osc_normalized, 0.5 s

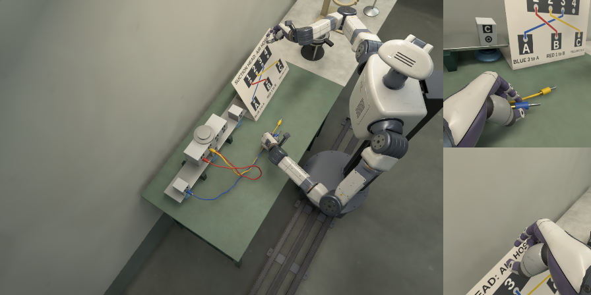R 499 -441 326, 77 1 -64, 0 -100 0, 16, tips 15 25 124, 15 69 125, 6 44 74, -10 40 66, -21 39 60. L 453 -25 39, -40 -55 -73, -81 59 0, 4, tips 15 -33 125, 16 -58 126, 7 -45 63, -10 -42 56, -22 -41 52. Base. Camera 593 781 1549, 8 -44 -90, -100 -5 -7

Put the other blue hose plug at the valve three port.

[0.000, 0.000, 0.000, 0.000, 0.000, 0.000, 0.66, 0.000, 0.000, 0.000, 0.000, 0.000, 0.000, 0.000, 0.000, 0.000, 0.000, 0.000, 0.000, 0.000, 0.000, 0.000, 0.143, 0.131, 0.481, 0.015, 0.005, 0.439, 1.00, 0.011, -0.009, -0.010, -0.002, 0.011, -0.005, 0.000, 0.000, 0.000, -0.006, -0.011, -0.002, -0.003, -0.007, -0.011, 0.000, 0.000, 0.000]
